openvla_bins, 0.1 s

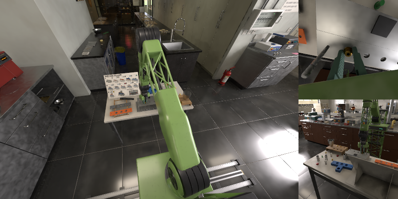R -50 38 1153, 1 70 72, 76 -47 45, 24. Base. Camera 938, 0 -69 -72

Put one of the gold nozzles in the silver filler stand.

128 128 128 128 128 128 93 128 128 128
